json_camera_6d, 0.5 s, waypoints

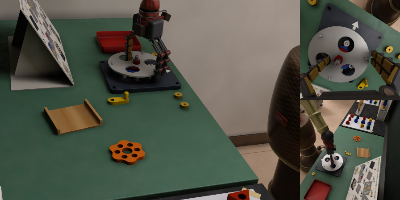R -21 -106 1443, -9 85 51, 72 41 -56, 132. Camera 693, 9 -86 -51
{"arm": {"position": [-0.021, -0.106, 1.443], "rotation": [0.686, -0.320, 0.653, 0.722, 0.412, -0.556], "gripper": 0.132}}

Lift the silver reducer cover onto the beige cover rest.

{"arm": {"position": [-0.022, -0.108, 1.442], "rotation": [0.693, -0.311, 0.651, 0.715, 0.413, -0.564], "gripper": 0.111}}
